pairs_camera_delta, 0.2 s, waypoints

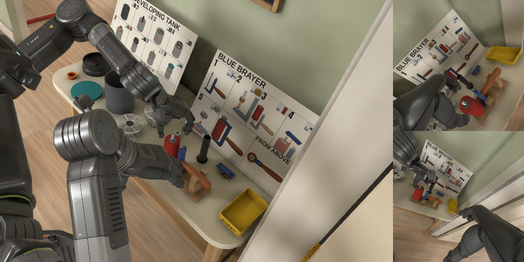R -102 104 687, -15 68 72, 88 -25 41, 96, tips 15 -12 123, 21 106 124, 4 106 125, -13 107 122, -28 104 102. L -65 2 998, -14 69 71, -91 19 -36, 59, tips 15 -10 125, 24 -84 126, 6 -83 126, -10 -42 59, -22 -41 53. Base. Camera 887, 15 -68 -72

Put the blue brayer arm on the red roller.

R: position x=+0 y=+0 z=+0 thumb thumb_x=+0 thumb_y=+0 thumb_z=+0 index index_x=+0 index_y=+0 index_z=+0 middle middle_x=+0 middle_y=+0 middle_z=+0 ring ring_x=+0 ring_y=+0 ring_z=+0 | L: position x=+2 y=-12 z=-13 rotation rx=+0.0 ry=-0.1 rz=+0.0 grip=+3 thumb thumb_x=+0 thumb_y=+1 thumb_z=+0 index index_x=+0 index_y=-1 index_z=+0 middle middle_x=+0 middle_y=-1 middle_z=+0 ring ring_x=+0 ring_y=+1 ring_z=+4 little little_x=+1 little_y=+2 little_z=+4 | base forward=+0 left=+0 turn_left=+0.0
